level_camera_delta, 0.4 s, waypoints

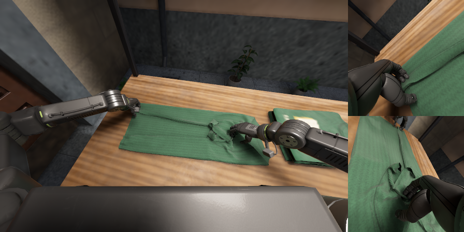R 291 502 213, 2 100 -2, -65 3 76, 36, tips 13 15 104, 17 64 105, 3 64 105, -10 64 102, -23 66 92. L -205 517 377, -1 100 -6, -13 -6 -99, 37, tips 12 -15 104, 18 -64 105, 3 -64 105, -10 -65 102, -23 -66 92. Base. Head 0 56. Camera 1362, 0 83 56, 100 0 0

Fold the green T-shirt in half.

R505470498499500499501t500499500i500500500m500500500r500500500l500500500 L495493471496499500501t500501500i500500500m500500500r500500500l500500500 B500500500
